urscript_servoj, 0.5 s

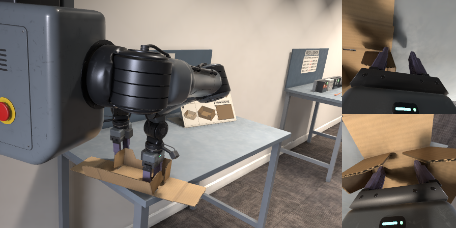R joints 84 12 -118 76 -61 1 66, 508 -77 865, 0 0 -100, -100 -1 0, 80. L joints 86 13 -115 65 -60 0 55, 603 112 900, 15 0 -99, 99 0 15, 56. Torso joints 494. Base. Camera -463 -503 1449, 89 34 -29, 38 -92 9
servoj([1.4724, 0.2033, -2.0536, 1.3253, -1.0604, 0.0236, 1.1463]) # right
rq_move(39) # right
servoj([1.4962, 0.2242, -2.0005, 1.1298, -1.0500, -0.0011, 0.9569]) # left
rq_move(102) # left
set_torso([0.494])
set_base([0.000, 0.000, 0.0000])

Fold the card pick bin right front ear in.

servoj([1.4639, 0.2024, -2.0573, 1.3218, -1.0519, 0.0188, 1.1446]) # right
rq_move(37) # right
servoj([1.4906, 0.1286, -1.9599, 1.0901, -1.1268, 0.0322, 1.0057]) # left
rq_move(208) # left
set_base([0.000, 0.000, -0.0001])
